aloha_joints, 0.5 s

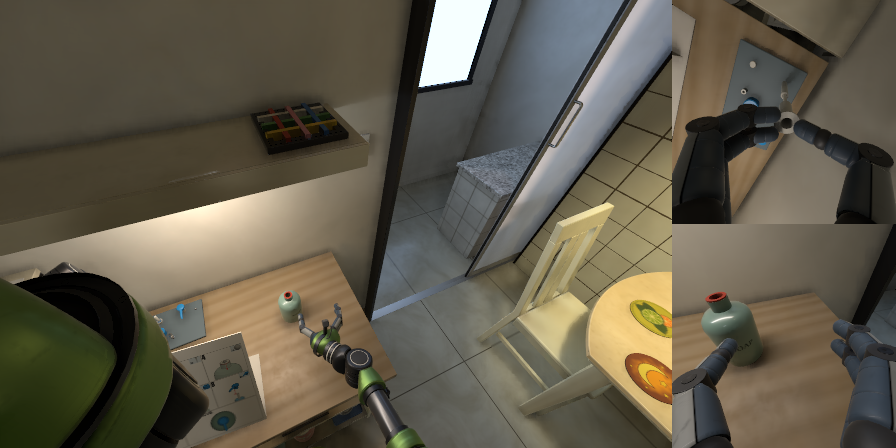R joints -45 9 59 101 -30 -8, 498 243 107, 79 54 -31, 56 -83 0, 105, tips 0 -62 146, 12 61 147, -12 61 147. L joints 77 32 64 8 -57 167, 244 848 179, 0 0 -100, 41 91 0, 13, tips 0 18 128, 12 -12 131, -12 -12 131. Torso joints 761. Base. Camera 109 33 970, 66 25 -71, 36 -93 0
[1.336, 0.559, 1.118, 0.146, -0.989, 2.912, 0.10, 0.000, 0.018, 0.128, 0.012, -0.012, 0.131, -0.012, -0.012, 0.131, -0.791, 0.154, 1.038, 1.758, -0.524, -0.147, 0.84, 0.000, -0.062, 0.146, 0.012, 0.061, 0.147, -0.012, 0.061, 0.147, 0.761, 0.000, 0.000, 0.000]

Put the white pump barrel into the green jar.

[1.338, 0.572, 1.263, 0.135, -1.146, 2.934, 0.00, 0.000, 0.017, 0.128, 0.012, -0.009, 0.130, -0.012, -0.010, 0.130, -0.791, 0.154, 1.037, 1.758, -0.524, -0.147, 0.84, 0.000, -0.062, 0.146, 0.012, 0.061, 0.147, -0.012, 0.061, 0.147, 0.761, 0.000, 0.000, 0.000]
